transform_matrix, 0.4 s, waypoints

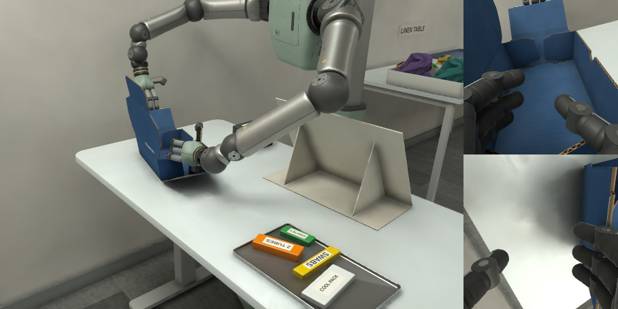R 578 -262 861, -6 40 -91, -12 91 41, 62, tips 0 -41 145, 23 39 146, 0 39 147, -23 39 147. L 528 104 841, 15 -97 -21, -97 -9 -24, 29, tips 0 23 144, 23 -24 146, 0 -24 147, -23 -34 147. Base. Camera 822 1364 1361, -32 -87 -38, -94 34 2
right matrix: -0.991 -0.119 -0.056 0.578 -0.132 0.905 0.405 -0.262 0.003 0.408 -0.913 0.861; gripper: 0.062; thumb: 0.000 -0.041 0.145; index: 0.023 0.039 0.146; middle: 0.000 0.039 0.147; ring: -0.023 0.039 0.147
left matrix: -0.214 -0.966 0.147 0.528 -0.241 -0.094 -0.966 0.104 0.947 -0.242 -0.213 0.841; gripper: 0.029; thumb: 0.000 0.023 0.144; index: 0.023 -0.024 0.146; middle: 0.000 -0.024 0.147; ring: -0.023 -0.034 0.147
base: 0.000 0.000 0.000

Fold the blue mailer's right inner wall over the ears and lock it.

right matrix: -0.991 -0.118 -0.055 0.578 -0.130 0.906 0.402 -0.256 0.003 0.406 -0.914 0.862; index: 0.023 0.040 0.147; middle: 0.000 0.040 0.147; ring: -0.023 0.040 0.146
left matrix: -0.209 -0.967 0.147 0.526 -0.237 -0.096 -0.967 0.104 0.949 -0.237 -0.209 0.836; gripper: 0.032; thumb: 0.000 0.025 0.144; ring: -0.023 -0.033 0.147
